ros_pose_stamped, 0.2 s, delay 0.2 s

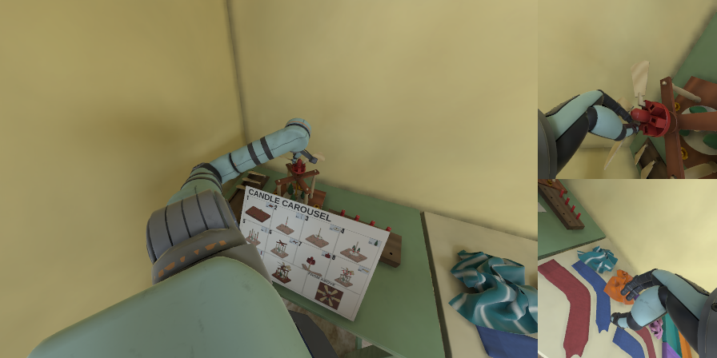R 482 -417 334, 9 -3 -100, 80 59 6, 32, tips 13 17 104, 20 61 105, 6 62 105. L 400 527 259, -12 26 -96, -84 -54 -4, 0, tips 14 -34 104, 14 -47 104, 6 -38 52. Base. Head 61 41. Camera 53 74 677, 34 66 -67, 87 -48 -4
right_pose: {position: {x: 0.4822, y: -0.4169, z: 0.3337}, orientation: {x: 0.451, y: 0.891, z: 0.008, w: 0.045}}
right_gripper: {position: 0.0319}
right_thumb: {thumb_x: 0.0130, thumb_y: 0.0170, thumb_z: 0.1043}
right_index: {index_x: 0.0202, index_y: 0.0613, index_z: 0.1050}
right_middle: {middle_x: 0.0056, middle_y: 0.0617, middle_z: 0.1051}
left_pose: {position: {x: 0.3995, y: 0.5268, z: 0.2594}, orientation: {x: -0.871, y: 0.469, z: 0.115, w: 0.087}}
left_gripper: {position: 0.0000}
left_thumb: {thumb_x: 0.0142, thumb_y: -0.0341, thumb_z: 0.1042}
left_index: {index_x: 0.0143, index_y: -0.0467, index_z: 0.1045}
left_middle: {middle_x: 0.0058, middle_y: -0.0376, middle_z: 0.0524}
base: {forward: 0.0000, left: 0.0000, turn_left: 0.000}
head: {pan: 1.066, tilt: 0.718}

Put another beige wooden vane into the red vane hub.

right_pose: {position: {x: 0.4825, y: -0.4169, z: 0.3335}, orientation: {x: 0.451, y: 0.891, z: 0.008, w: 0.045}}
right_thumb: {thumb_x: 0.0131, thumb_y: 0.0165, thumb_z: 0.1042}
right_index: {index_x: 0.0202, index_y: 0.0608, index_z: 0.1051}
right_middle: {middle_x: 0.0056, middle_y: 0.0617, middle_z: 0.1050}
left_pose: {position: {x: 0.4043, y: 0.5280, z: 0.2598}, orientation: {x: -0.808, y: 0.571, z: 0.101, w: 0.102}}
left_thumb: {thumb_x: 0.0170, thumb_y: -0.0453, thumb_z: 0.1001}
left_index: {index_x: 0.0155, index_y: -0.0375, index_z: 0.1009}
left_middle: {middle_x: 0.0058, middle_y: -0.0376, middle_z: 0.0523}
